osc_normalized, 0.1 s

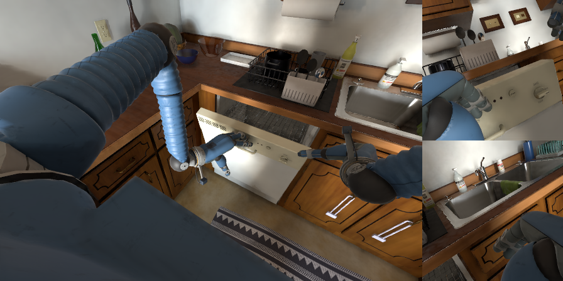R 706 -79 922, 53 54 -66, 68 -73 -5, 154, tips 26 -17 196, 37 167 199, 7 168 200, -22 168 194. L 642 244 740, 51 -36 -78, -78 18 -60, 154, tips 27 17 196, 37 -167 198, 7 -168 200, -21 -165 195. Camera 89 45 1429, 60 39 -70, 54 -84 0

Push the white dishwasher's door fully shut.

[0.000, 0.000, 0.000, 0.000, 0.000, 0.000, -1.00, 0.000, 0.000, 0.000, 0.000, 0.000, 0.000, 0.000, 0.000, 0.000, 0.000, 0.000, 0.000, 0.143, -0.021, 0.027, 0.008, -0.006, 0.069, -1.00, 0.000, 0.000, 0.000, 0.000, 0.000, 0.000, 0.000, 0.000, 0.000, -0.006, -0.011, -0.006]
